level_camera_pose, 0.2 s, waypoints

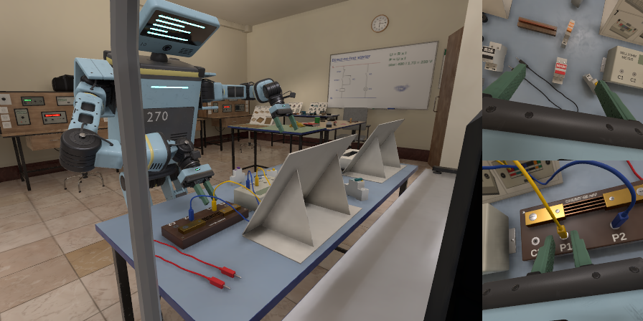R -108 326 795, 51 71 -49, -69 0 -72, 26. L 224 146 1219, 36 87 -34, -69 0 -72, 110. Base. Camera 390, 0 24 97, 100 1 0
R473582449551571451431500428026 L556536555536587466431500428110 B500500500

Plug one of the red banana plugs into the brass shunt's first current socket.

R470571449551571452438492422026
